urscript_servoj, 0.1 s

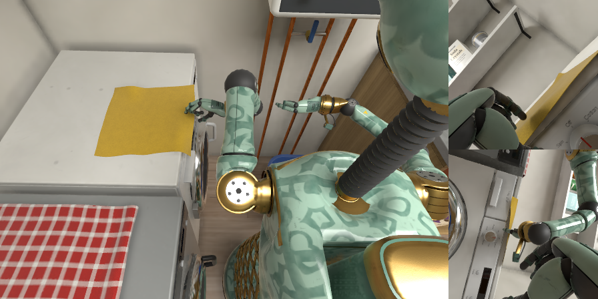R joints 54 36 120 86 136 38 48, 469 7 859, 64 64 -42, -52 77 38, 28, tips 13 11 104, 13 68 106, 5 37 62. L joints 114 0 16 89 -86 -97 155, 414 312 848, 0 69 -73, 0 -73 -69, 28, tips 13 -11 104, 13 -68 105, 5 -37 62. Torso joints 574. Camera -115 217 1439, 56 -1 -83, 1 -100 2
servoj([0.9435, 0.6296, 2.0908, 1.5047, 2.3714, 0.6629, 0.8441]) # right
rq_move(165) # right
set_thumb([0.013, 0.011, 0.104]) # right
set_index([0.013, 0.068, 0.106]) # right
set_middle([0.005, 0.037, 0.062]) # right
servoj([1.9969, -0.0069, 0.2719, 1.5463, -1.4963, -1.6902, 2.7118]) # left
rq_move(165) # left
set_thumb([0.013, -0.011, 0.104]) # left
set_index([0.013, -0.068, 0.105]) # left
set_middle([0.005, -0.037, 0.062]) # left
set_torso([0.574])

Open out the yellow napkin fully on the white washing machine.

rq_move(164) # right
set_index([0.013, 0.068, 0.105]) # right
servoj([1.9928, -0.0050, 0.2691, 1.5407, -1.4995, -1.6884, 2.7090]) # left
rq_move(164) # left
set_middle([0.005, -0.037, 0.063]) # left
